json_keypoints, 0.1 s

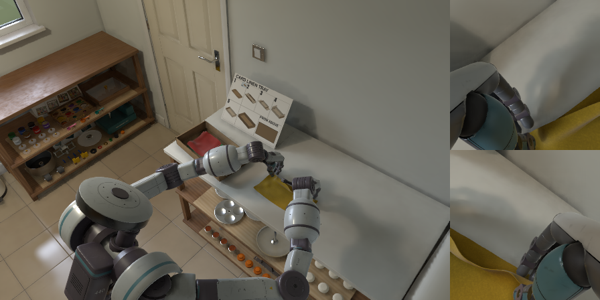R 951 -239 831, 0 0 -100, 100 8 0, 12, tips 21 42 153, 29 74 154, 6 75 154. L 966 -10 832, 1 0 -100, -100 7 -1, 8, tips 21 -44 153, 30 -72 154, 6 -72 154. Base. Camera -56 -802 2293, 47 53 -71, 71 -70 -6
{"right": {"points": [950.2, -239.1, 951.0, 934.4, -239.9, 830.9, 966.7, -237.4, 831.0], "thumb": [21.3, 41.6, 153.4], "index": [29.4, 74.3, 154.4], "middle": [5.6, 74.7, 154.5]}, "left": {"points": [965.3, -9.5, 951.9, 952.3, -8.7, 831.8, 980.1, -10.6, 832.0], "thumb": [21.2, -44.0, 153.0], "index": [29.5, -72.4, 154.4], "middle": [5.6, -72.2, 154.2]}, "base": [0.0, 0.0, 0.000]}

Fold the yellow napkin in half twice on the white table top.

{"right": {"points": [950.2, -239.4, 950.6, 941.5, -239.9, 829.5, 978.3, -237.3, 832.5], "thumb": [21.3, 39.5, 153.3], "index": [29.4, 76.4, 154.3], "middle": [5.6, 76.9, 154.5]}, "left": {"points": [960.8, -8.8, 951.1, 953.8, -8.6, 830.2, 986.5, -10.7, 832.8], "thumb": [21.2, -41.2, 153.1], "index": [29.5, -74.6, 154.6], "middle": [5.6, -74.9, 154.2]}, "base": [0.2, -0.1, 0.000]}
